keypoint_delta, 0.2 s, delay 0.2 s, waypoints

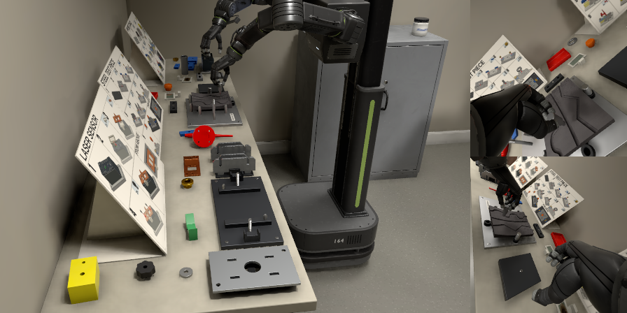R -93 484 1893, 6 100 -7, -73 0 -68, 53, tips 12 7 104, 18 72 105, 3 72 105, -10 72 102, -24 74 92. L -59 538 1637, -1 100 0, 99 1 13, 8, tips 13 -28 104, 17 -51 105, 3 -47 105, -10 -43 102, -24 -44 92. Base. Camera 644, 0 47 88, 100 0 0

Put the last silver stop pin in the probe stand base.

R500499501497500496503500503t500501500i500498500m500499500r500500500l500500500 L539502507495500498510500501t501485494i500511496m500504498r500500500l500500500 B500499500
